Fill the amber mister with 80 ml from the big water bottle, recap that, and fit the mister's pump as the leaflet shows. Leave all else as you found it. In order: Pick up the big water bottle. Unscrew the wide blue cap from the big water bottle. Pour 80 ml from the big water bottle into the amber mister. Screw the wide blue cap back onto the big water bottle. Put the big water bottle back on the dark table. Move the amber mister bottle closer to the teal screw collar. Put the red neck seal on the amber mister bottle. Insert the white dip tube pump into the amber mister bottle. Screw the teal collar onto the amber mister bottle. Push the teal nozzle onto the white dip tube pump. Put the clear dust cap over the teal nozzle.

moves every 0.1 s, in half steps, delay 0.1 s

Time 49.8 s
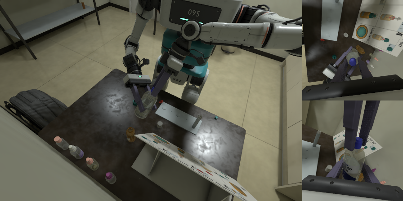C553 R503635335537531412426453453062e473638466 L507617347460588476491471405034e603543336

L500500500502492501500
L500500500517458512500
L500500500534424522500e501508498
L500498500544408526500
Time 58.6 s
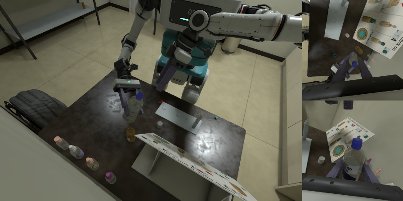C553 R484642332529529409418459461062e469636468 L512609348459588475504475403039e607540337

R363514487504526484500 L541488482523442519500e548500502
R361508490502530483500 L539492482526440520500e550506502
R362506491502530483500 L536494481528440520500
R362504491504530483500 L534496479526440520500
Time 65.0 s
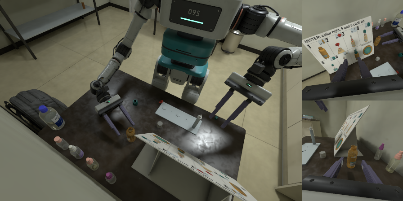C553 R478662323562530428425499434072e463631442 L564614311453577457433500574039e669564358

R505502497502498500500
R501500498
R500500500500500500500
hold
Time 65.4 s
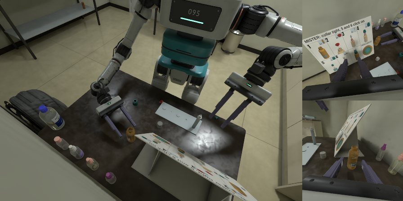C553 R479662322564531429426500433072e463631439 L564614311453577457433500574039e669564358

R500500500
hold
hold
R513506486
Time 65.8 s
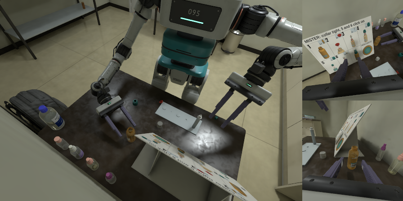C553 R479662322563531429425500433072e463631440 L564614311453577457433500574039e669564358

R526514471
R532518463
R532516463
R526512473
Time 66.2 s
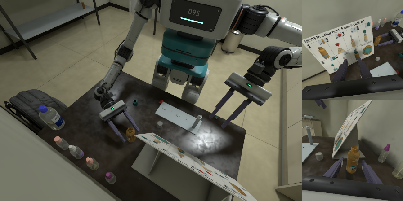C553 R485665316564530429425500433072e466631435 L564614311453577457433500574039e669564358

R518508481
R508504490
hold
hold
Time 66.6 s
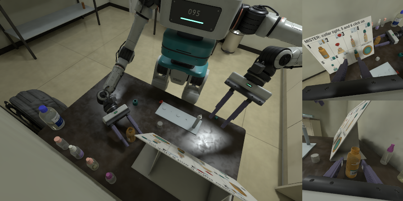C553 R488666312563531429425500433072e468631430 L564614311453577457433500574039e669564358

R500500500500500502464
Re506504500
hold
hold
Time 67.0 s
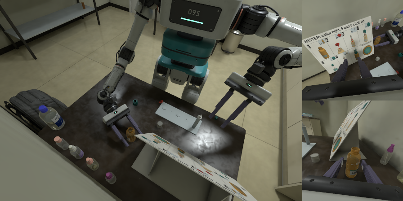C553 R488667312563531429425499433072e469631430 L564614311453577457433500574039e669564358

hold
R500500500
hold
hold
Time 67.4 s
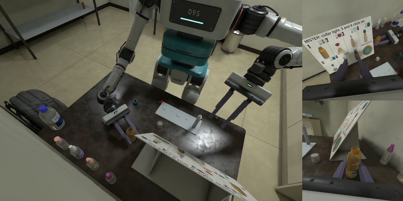C553 R488667312563531429425499433041e469631430 L564614311453577457433500574039e669564358

R499482502
R497466511
R489464538
R479478565
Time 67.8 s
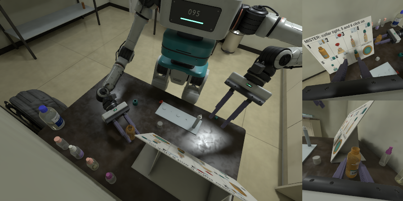C553 R488662314563532429425499434041e468631432 L564614311452577457433500574039e669564358

R477494574500500498500
R480510569
R487520547
R494524524
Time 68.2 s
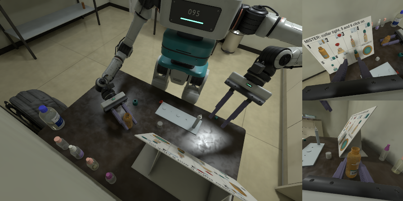C553 R483662329563531429425500434041e464633447 L564614311452577457433500574039e669564358

R498524509
R500518502
R500510498
hold
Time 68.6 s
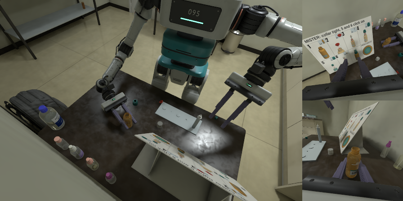C553 R483666331563531429425500434041e465634449 L564614311453577457433500574039e669564358

R500502500
hold
hold
hold
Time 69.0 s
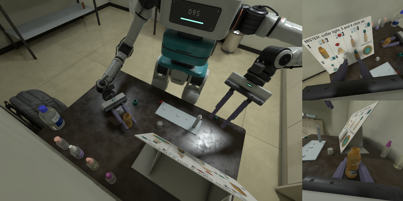C553 R483667331563531429425500434041e465634449 L564614311453577457433500574039e669564358

hold
R500502500500500500523
hold
hold
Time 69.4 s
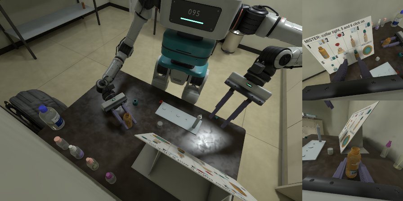C553 R483667331563531429425499434041e465634449 L564614311452577457433500574039e669564358

hold
hold
hold
hold
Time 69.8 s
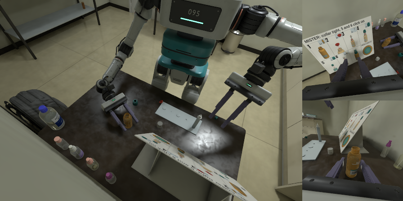C553 R483667331563531429425500434064e465634449 L564614311453577457433500574039e669564358

hold
R489494513 L483510506499502502532
R478488526 L462524514498506507500
R469486533 L436542522494510510500
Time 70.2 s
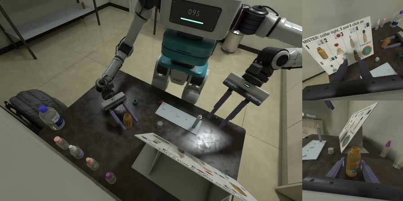C553 R481666333563531429425500434064e465634450 L561616312451576457434500575039e668565358

R468484537500500500482 L415554530493512514500e459524461
R469482539500498500500 L404560537492516517500
R474482546e488492534 L401562539490520519500
R503480561503492503500e492492549 L397564540489522521500
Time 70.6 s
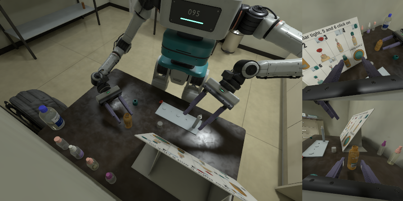C553 R474662341563531429425499433064e461632457 L542627319439568459442498582071e660570350

R533480572506488507500e491488562 L401560539489520521500
R547484563506488507500e493488555 L420548533492516517500
R549490547506488507500e497492538 L438536524493514514500e472584511
R549494539506488507500 L445530520493512512500e482610535
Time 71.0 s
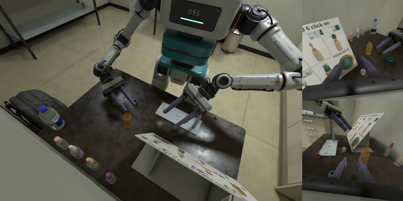C553 R481658355566537435430499428046e459630469 L523639326425556464455496589071e648585345

R551494541505488505500 L447534519493512512500e478620551
R570494550508486506500 L429542522491514515500e461628566
R589496560509482510500 L412552526490516519500e441622570
R598502562509480512500 L402556527490518519500e427600562
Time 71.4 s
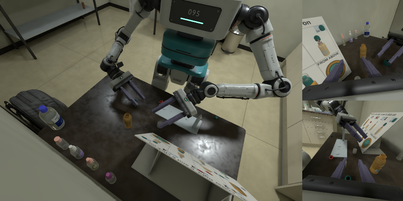C553 R495657365570545444438499422046e459628476 L508648332417546470465497594071e642610354

R599508558509480512500 L399556525490518517500e420576551
R587516544509484510500 L410548520491514515500e423554538
R570522532506488507500 L428540516495510512500e434534525
R548520517505492503500 L449526511496506507500e453518512
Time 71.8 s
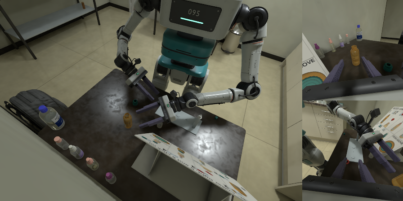C553 R515660376572554456448499415046e460627480 L488659337409534478477499597071e625627365

R527514508502494501500 L470514505497504505500e470508505
R511510503 L486508501e484504504
R504506501 L492504500e492502502
R502502500 Le496502501
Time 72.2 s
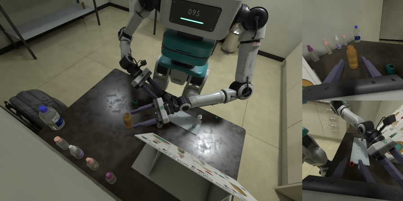C553 R520663378572556459451500413046e462629480 L482662338407531480479500598071e618629367

L500500500
hold
hold
R500500500
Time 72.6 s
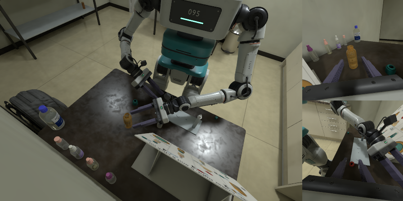C553 R521663377572556459451500413046e462629479 L482662338407531480479500598071e617630368

hold
hold
R504514499500500498500 L480506495
R507526496499498496500 L462514489500502500500e458500496
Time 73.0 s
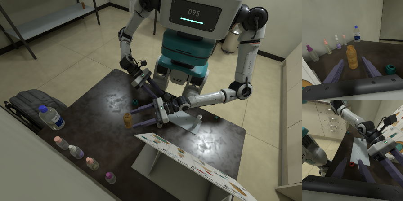C553 R521663377572556459451500413046e462629479 L482662338407531480479500598071e618630368

R509528496499498496500 L451516487
R511524495 L454516489
R509522496 L463512493
R505518497 L476508494
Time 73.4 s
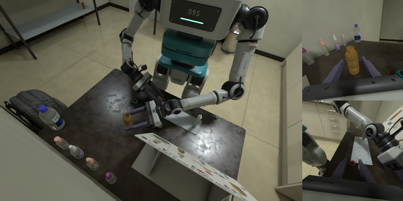C553 R523669377574554460452500412046e465631479 L472666336407531481480500598071e607629366

L487504497
hold
R500500500
R500500500500500500474 L500500500500500500464
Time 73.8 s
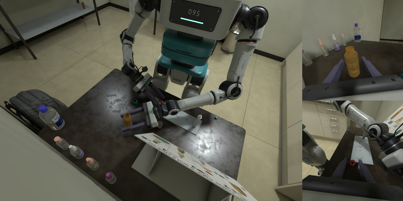C553 R523671376574554460452500412046e466631478 L469667335407531481480500598071e603628365

hold
hold
hold
hold
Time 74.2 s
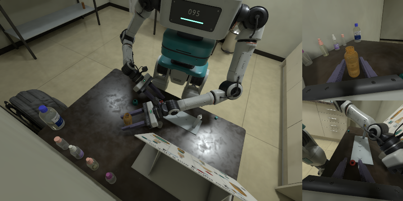C553 R523671376574554460452500412033e466631478 L469667335407531481480500598046e603628365

hold
hold
hold
R500484500
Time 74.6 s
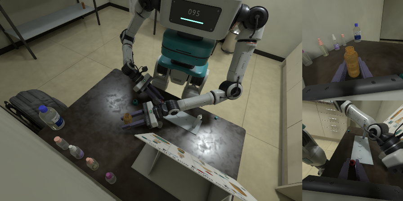C553 R523671376574554460452500412022e466631478 L469667335407531481480500598040e603628365

R497464497500502500500
R483446490505508505500
R468434481513514511500
R451424471518520516500e468494454
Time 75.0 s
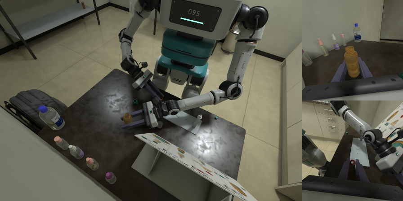C553 R521662375571557458448501414022e463630478 L469667335407531481480500598040e603628365

R439416462521526519500e466494430
R425420457525532525500
R418428453529534526500
R410442446529534526500
